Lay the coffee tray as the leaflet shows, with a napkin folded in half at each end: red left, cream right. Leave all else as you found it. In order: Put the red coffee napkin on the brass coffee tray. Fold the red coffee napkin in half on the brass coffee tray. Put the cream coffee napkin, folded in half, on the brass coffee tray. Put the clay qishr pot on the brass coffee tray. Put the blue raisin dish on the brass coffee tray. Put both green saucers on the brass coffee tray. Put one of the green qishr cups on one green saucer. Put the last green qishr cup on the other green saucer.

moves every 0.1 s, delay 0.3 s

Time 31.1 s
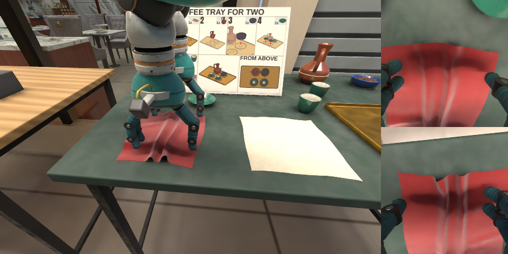C536 R487552312500600500401500514101t500440646i512559647m488559647e543473268 L491552344500600500599500487105t500561645i512440647m488439647e429467313 E522536

R502501500t500504500i500499500 L496501496t500496500i500504500m500504500
R506501499t500510501i500494501m500495501 L491501492t500491500i500509500m500508500
R511501498t500504500i500496500m500497500e511495501 L484502489t500489500i500512500m500511500
R513501498t500509500i500489500m500489500 L480502486t500491500i500512500m500511500
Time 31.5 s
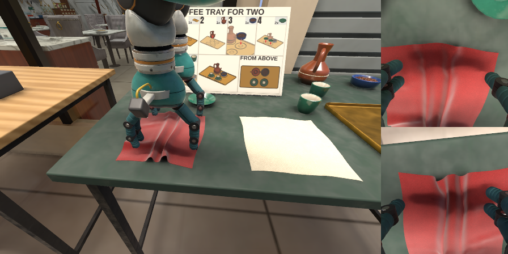C536 R487552312500600500401500514103t500440645i512560646m488559647e543473268 L491552344500600500599500487105t500561645i512440647m488439647e428467313 E522536

R514501499i500489500m500490500 L478502485t500494500i500512500m500511500
R514501498t500506500i500488500m500489500 L479502485t500496500i500512500m500511500
R515500499t500505500i500488500m500489500 L479501485t500495500i500512500m500511500
R515500499t500505500i500488500m500489500 L479500485499501500500t500493500i500512500m500512500
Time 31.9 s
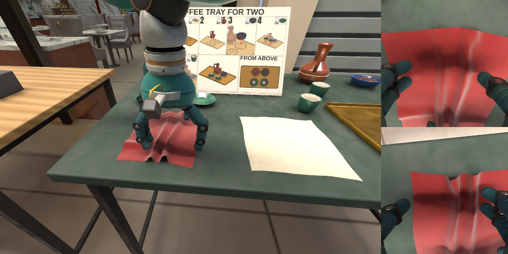C536 R491552312500600500401500514087t500448646i512552647m488553647e548472269 L484552339500600500599500487082t500551645i512452647m488451647e421465312 E522536

R513501498t500506500i500488500m500489500 L481501486t500492500i500512500m500512500
R511503498t500507500i500488500m500488500 L483503489t500491500i500512500m500512500
R506506499t500508500i500488500m500488500 L489506493t500489500i500510500m500512500
R503509500t500511500i500489500m500487500 L495508497t500488500i500505500m500506500
